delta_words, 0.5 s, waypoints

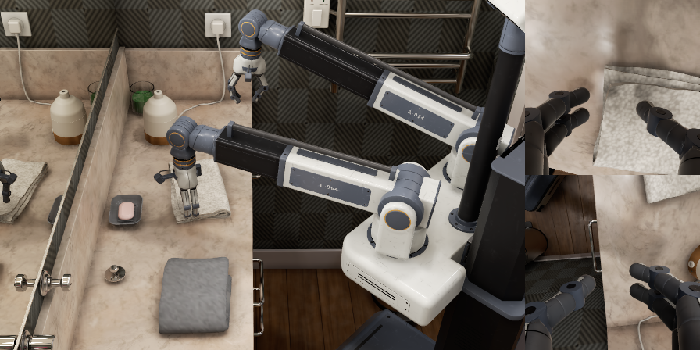R -33 1114 1737, -8 100 4, -100 -8 -2, 34, tips 0 -26 146, 12 25 147, -12 25 147. L -188 1254 1405, 0 100 -1, -31 1 95, 47, tips 0 33 145, 12 -31 147, -12 -31 147. Camera 1308, 1 63 78, 100 -1 0

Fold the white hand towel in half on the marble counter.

R right 0 open 1t500500500i500500500m500500500 L right 15 up 25 away 6 cw 2 close 1t500500500i500500500m500499500
